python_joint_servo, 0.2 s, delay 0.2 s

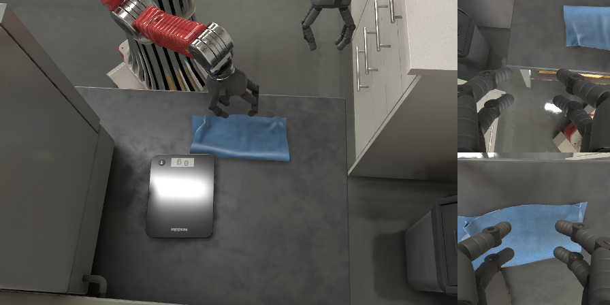R joints 40 -12 -2 83 -5 -108 -40, 613 -120 86, 22 9 -97, 67 71 22, 50, tips 18 -33 147, 18 33 147, -18 33 146, -18 -33 146. L joints 77 42 -81 91 -106 52 -82, 650 142 150, 44 -40 -81, -67 -74 0, 50, tips 18 33 147, 18 -33 147, -18 -33 147, -18 33 147. Torso joints 459. Camera 990 -412 1040, -29 19 -94, 65 76 -5
right.servo_j([0.703, -0.212, -0.037, 1.453, -0.093, -1.888, -0.699])
right.gripper.move(0.050)
right.move_thumb(0.018, -0.033, 0.147)
right.move_index(0.018, 0.033, 0.147)
right.move_middle(-0.018, 0.033, 0.146)
right.move_ring(-0.018, -0.033, 0.146)
left.servo_j([1.350, 0.737, -1.422, 1.586, -1.844, 0.911, -1.437])
left.gripper.move(0.050)
left.move_thumb(0.018, 0.033, 0.147)
left.move_index(0.018, -0.033, 0.147)
left.move_middle(-0.018, -0.033, 0.147)
left.move_ring(-0.018, 0.033, 0.147)
torso.move(0.459)

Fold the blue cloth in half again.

right.servo_j([0.854, -0.157, -0.020, 1.019, -0.083, -1.775, -0.714])
right.gripper.move(0.051)
right.move_thumb(0.018, -0.034, 0.146)
right.move_middle(-0.018, 0.032, 0.147)
left.move_thumb(0.018, 0.033, 0.146)
left.move_middle(-0.018, -0.033, 0.146)
left.move_ring(-0.018, 0.034, 0.146)
